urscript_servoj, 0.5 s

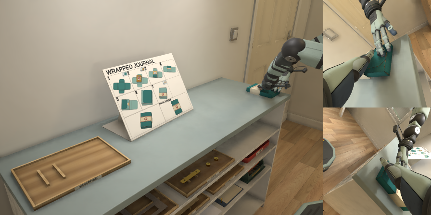R joints 114 18 20 80 -16 -42 -90, 532 -114 871, 1 2 -100, -6 100 2, 26, tips 47 87 63, 23 121 81, 4 130 83, -14 121 83. L joints 106 25 42 94 1 2 -64, 554 25 864, 5 -23 -97, -66 72 -20, 25, tips 47 -87 62, 22 -120 81, 4 -129 86, -15 -122 81. Torso joints 710. Base. Camera -64 1372 1397, 68 -61 -40, -67 -75 0
servoj([1.9977, 0.3222, 0.3469, 1.3939, -0.2784, -0.7303, -1.5769]) # right
rq_move(173) # right
set_thumb([0.047, 0.087, 0.063]) # right
set_index([0.023, 0.121, 0.081]) # right
set_middle([0.004, 0.130, 0.083]) # right
set_ring([-0.014, 0.121, 0.083]) # right
servoj([1.8538, 0.4362, 0.7414, 1.6427, 0.0189, 0.0267, -1.1189]) # left
rq_move(176) # left
set_thumb([0.047, -0.087, 0.062]) # left
set_index([0.022, -0.120, 0.081]) # left
set_middle([0.004, -0.129, 0.086]) # left
set_ring([-0.015, -0.122, 0.081]) # left
set_torso([0.710])
set_base([0.000, 0.000, 0.0000])

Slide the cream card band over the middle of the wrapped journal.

servoj([1.9965, 0.3116, 0.3444, 1.3888, -0.2645, -0.7267, -1.5663]) # right
rq_move(176) # right
set_index([0.023, 0.122, 0.080]) # right
set_middle([0.004, 0.128, 0.086]) # right
set_ring([-0.020, 0.123, 0.078]) # right
servoj([1.8511, 0.4222, 0.7376, 1.6273, 0.0380, 0.0026, -1.1104]) # left
rq_move(225) # left
set_index([0.022, -0.121, 0.081]) # left
set_middle([0.005, -0.117, 0.096]) # left
set_ring([-0.015, -0.120, 0.084]) # left
set_base([0.000, 0.000, -0.0001])
